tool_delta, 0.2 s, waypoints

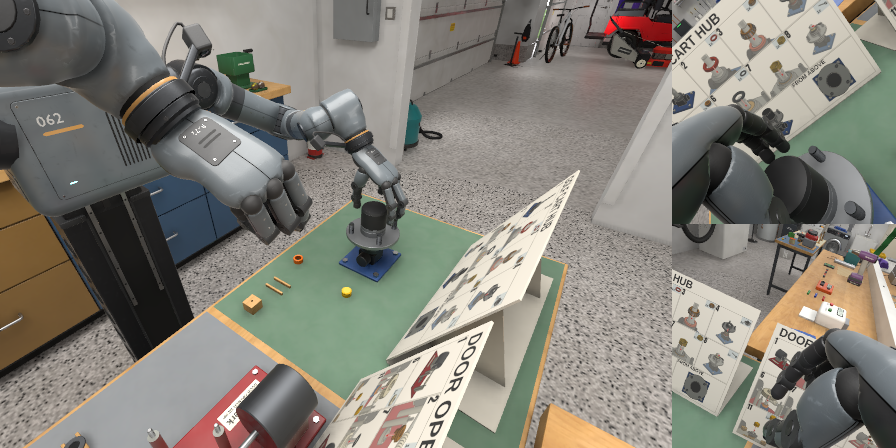R -62 211 308, 19 94 28, 83 0 -56, 9, tips 17 28 124, 25 64 125, 6 44 75, -13 40 66. L 86 406 635, 0 100 0, -79 0 62, 76, tips 17 0 123, 28 -93 125, 6 -93 125, -13 -40 67. Camera 554, 0 57 82, 100 0 0

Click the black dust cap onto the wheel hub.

R500500500500500500499t500499500i500501500m500500499r500500500 L499504473500500500519t500511500i501489500m500488500r500500500
